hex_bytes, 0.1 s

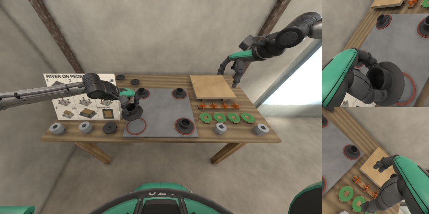R 290 265 405, 0 100 0, -18 0 98, 84, tips 15 -3 125, 24 96 126, 6 97 125, -10 40 66, -21 40 59. L -145 403 355, 0 100 0, -51 0 -86, 50, tips 16 -10 125, 24 -74 125, 6 -75 125, -10 -43 56, -22 -42 51. Base. Head 0 45. Camera 589, 0 75 66, 100 0 0

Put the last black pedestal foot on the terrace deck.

8008008008008008001ED8008008008008008008008008008008008008008008007EB7F78C77FC801821A27800800800800800800800800800800800800800800800800800800800800
